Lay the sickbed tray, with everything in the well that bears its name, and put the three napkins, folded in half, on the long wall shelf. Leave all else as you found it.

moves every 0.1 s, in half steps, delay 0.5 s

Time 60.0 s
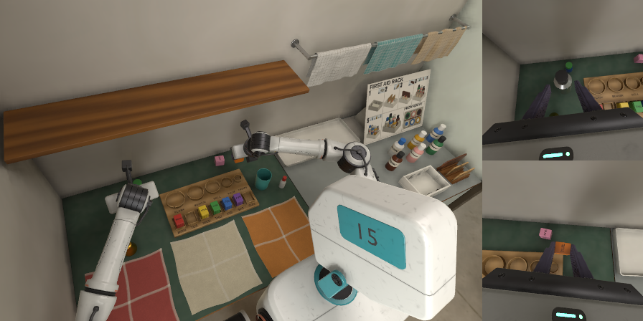C552 R524736437481587545592500539037e611673394 L437713371473582551588500547061e449675264

R467500459500468500500
R468502457500466500500
R469502455499466502500
R469500455499466502500
R468500457500466500500
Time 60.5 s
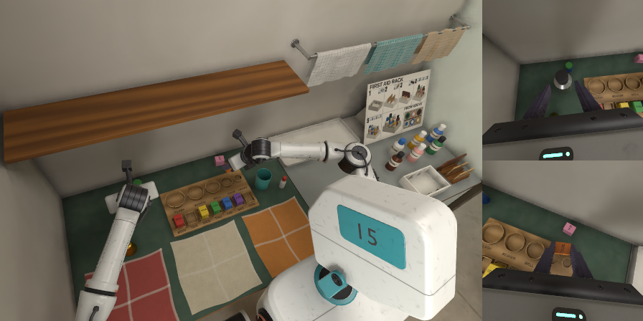C552 R514736424467587537574500567037e612674395 L437713371473582551588500547061e449675264

R469500455500466500500
R469500455500466500500
R469500455500466500500
R470500456500466500500
R472502457500468500500
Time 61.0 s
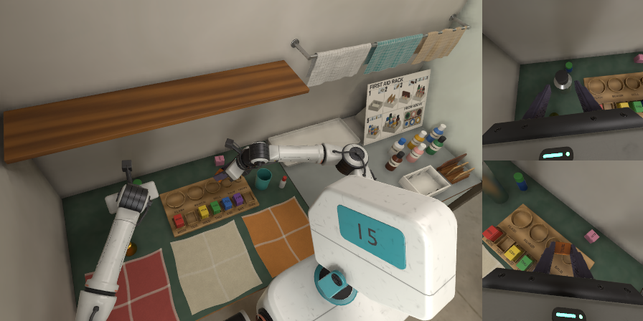C552 R505736412457587524549500587037e611676395 L437713371473582551588500547061e449675264

R470502456499468502500
R470500456499466502500
R472500455500466500500
R472500455500466500500
R470500453500466500500
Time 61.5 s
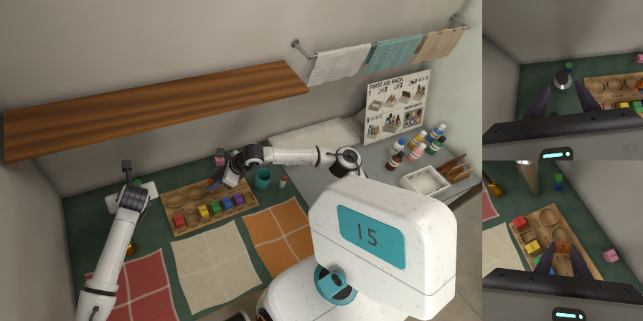C552 R497736400451587509518500598037e606679394 L437713371473582551588500547061e449675264

R472502455500468500500
R473502456500468500500
R474504458500468500500
R481518462500474500500
R489532468500482500500
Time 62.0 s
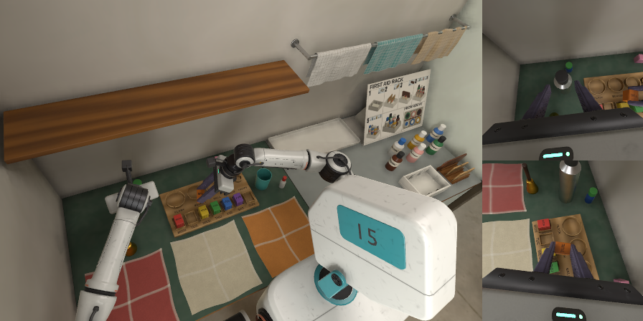C552 R489736387451587492485500599037e598683392 L437713371473582551588500547061e449675264

R496536479502490501500
R502530489
R502516497
hold
hold
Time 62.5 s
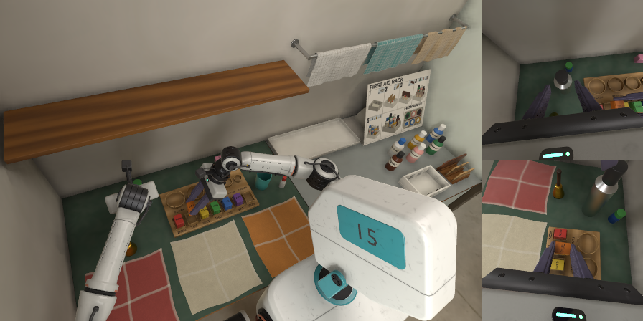C552 R482739375455587479458501591037e588687386 L437713371473582551588500547061e449675264

hold
R500506500
R499512502
R499516502
R500518500
R500516500
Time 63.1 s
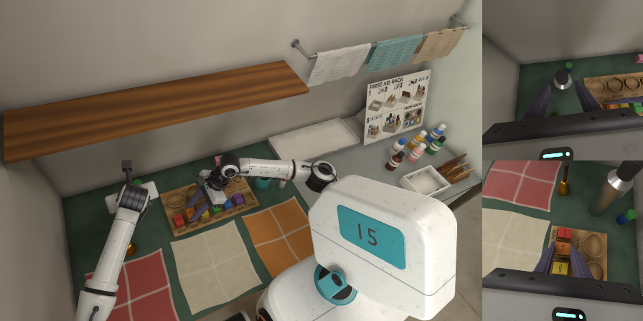C552 R482745373456587478456500590037e588690386 L437713371473582551588500547061e449675264

R501514503
hold
R500504500
hold
hold
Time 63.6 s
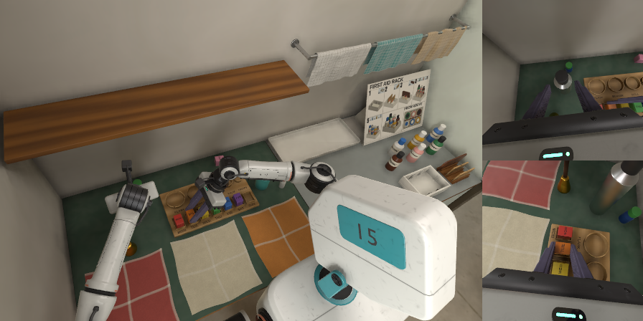C552 R482748373456587478456500590037e588692386 L437713371473582551588500547061e449675264

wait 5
R501502498498500499515
hold
R500502500500500500500
hold
hold
hold
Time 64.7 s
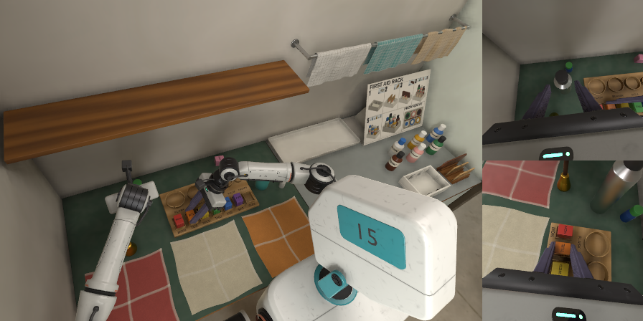C552 R482750373456587478456500590037e588693386 L437713371473582551588500547061e449675264

hold
R500498500
hold
R500498500
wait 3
R500486500
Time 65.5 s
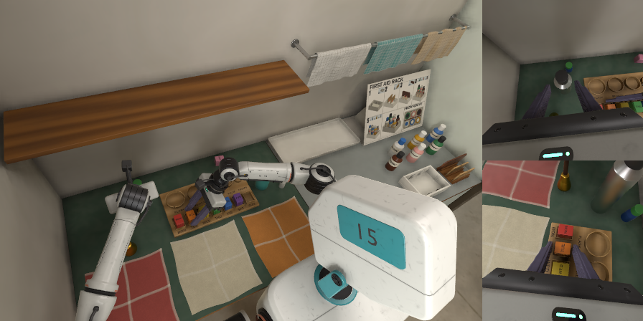C552 R482750373456587478456500590052e588693386 L437713371473582551588500547061e449675264

R499468502500500500504
R501454505500504500500
R503450514500508500500
R508464529500518500500
R510482541500528500500
R513496548500534500500e527482514
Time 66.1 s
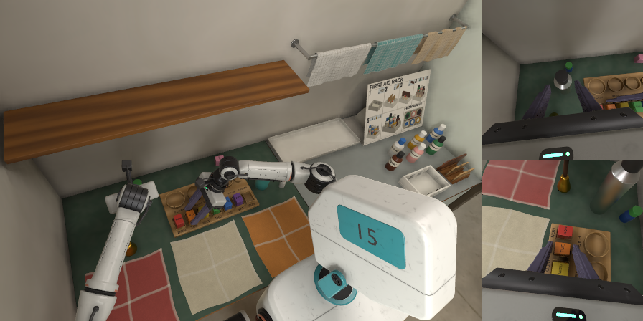C552 R482748373456587478456500590052e588692386 L437713371473582551588500547061e449675264

R514500551500534500500e523480512
R515500552500534500500
R515500552500534500503
R515500552500534500500
R515500552500534500500
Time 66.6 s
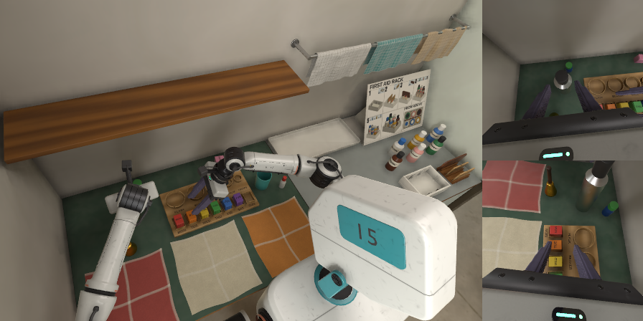C552 R484739380453587486472500596056e591686388 L437713371473582551588500547061e449675264

R515500552500534500500
R517502553500534500496
R518500551500534500500
R516500550501534498500
R516500550501536498506
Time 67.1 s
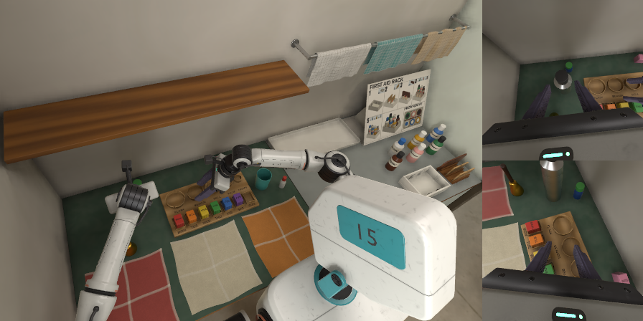C552 R488739395450587502505500600058e597682391 L437713371473582551588500547061e449675264

R518502551500536500500
R518500551502534501500
R519498549503534499500
R519498549500534500500
R521500550500534500504
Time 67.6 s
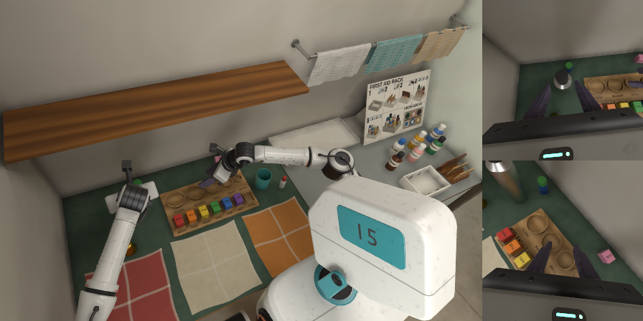C552 R493739409454587518537501593055e599679392 L437713371473582551588500547061e449675264

R521502550500534500500
R519500549500534500500
R520500547501534498500
R519502546501534498500
R519504546500534500500
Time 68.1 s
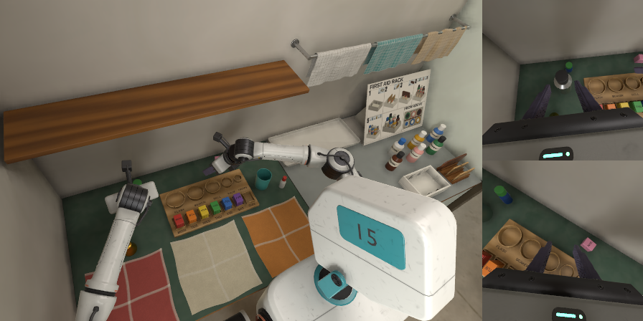C552 R498739424463587532566501575059e598677391 L437713371473582551588500547061e449675264

R520510545500532500503
R513528536502522501500
R506544525503512499500
R501548514
R498540508500502500495
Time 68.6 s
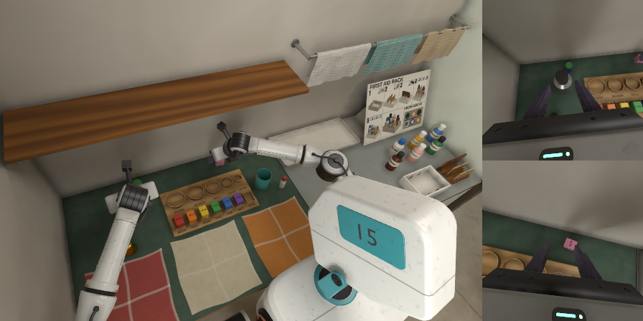C552 R504739437476587543587500549059e593677388 L437713371473582551588500547061e449675264

R498534503
R498528503
R499518502500500500505
hold
hold
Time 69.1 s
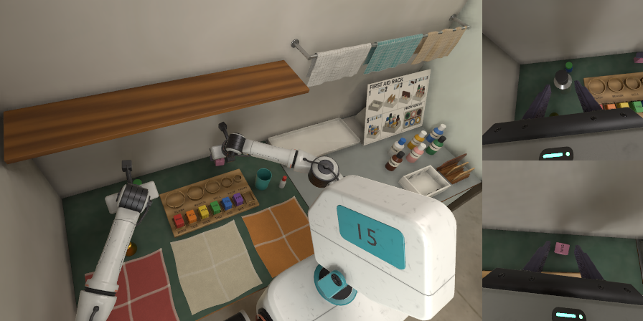C552 R506749445483587546593500536062e588683386 L437713371473582551588500547061e449675264

R500498500500500500475
hold
R500500500
hold
hold
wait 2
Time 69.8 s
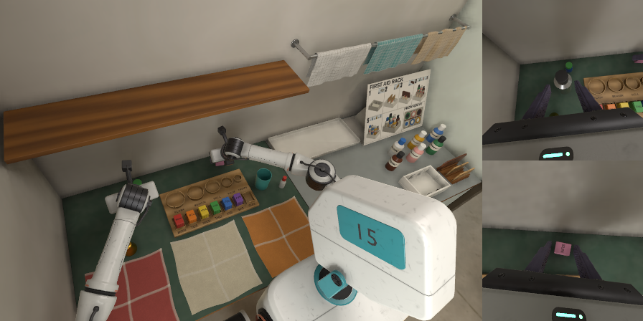C552 R506753445483587546594500535057e587687385 L437713371473582551588500547061e449675264

R500500500500500500494
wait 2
R500488500
R501472498
R502454497
R503442495500498500500
R506440490500492500500
R510446483500484500500
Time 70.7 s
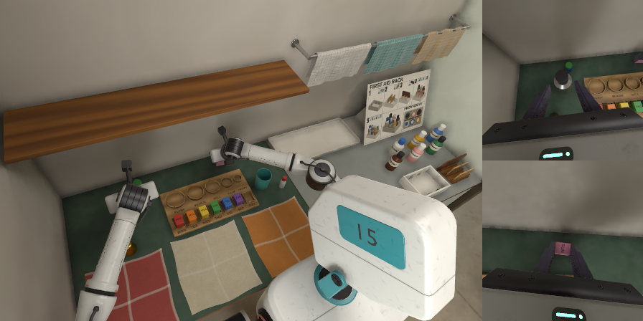C552 R506753445483587546594500535037e587687385 L437713371473582551588500547061e449675264

R514466478500476500500
R516488474498470499500
R517500473498468499500
R518500471500466500500
R518500471500466500500
